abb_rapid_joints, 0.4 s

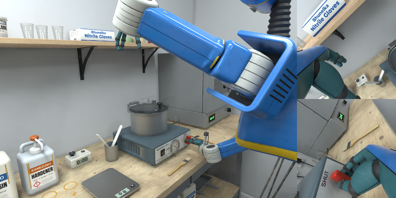R joints 0 25 -53 100 -63 -91 -152, 464 -221 66, 99 -10 0, -9 -93 -35, 10, tips 13 34 124, 21 57 125, 4 60 126. L joints 112 56 -68 85 86 -91 54, 604 99 598, 0 0 -100, -100 0 0, 96, tips 15 12 123, 21 -106 124, 4 -106 125. Torso joints 796. Base. Camera -25 757 549, 61 -76 -21, -78 -62 -4
T_ROB_R: MoveAbsJ [-0.4,25.0,-52.8,99.7,-62.8,-91.4,-152.3], vmax, fine, tool0;
T_ROB_R: g_MoveTo 9.8;
T_ROB_R: Set_thumb [12.7,33.5,123.5];
T_ROB_R: Set_index [20.5,56.7,125.3];
T_ROB_R: Set_middle [4.3,60.0,125.5];
T_ROB_L: MoveAbsJ [112.1,56.5,-67.7,85.5,86.4,-91.3,54.1], vmax, fine, tool0;
T_ROB_L: g_MoveTo 96.0;
T_ROB_L: Set_thumb [15.1,11.9,123.1];
T_ROB_L: Set_index [21.2,-105.6,124.3];
T_ROB_L: Set_middle [4.1,-106.1,125.3];
Set_torso [796.4];
Set_base [0.0,0.0,0.0];

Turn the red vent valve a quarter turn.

T_ROB_R: MoveAbsJ [-2.7,25.8,-50.0,105.2,-56.5,-86.1,-145.9], vmax, fine, tool0;
T_ROB_R: g_MoveTo 0.0;
T_ROB_R: Set_thumb [20.6,68.6,105.6];
T_ROB_R: Set_index [19.6,30.8,111.6];
T_ROB_R: Set_middle [4.5,44.8,117.6];
T_ROB_L: MoveAbsJ [112.0,56.7,-67.6,85.5,86.5,-91.3,53.9], vmax, fine, tool0;
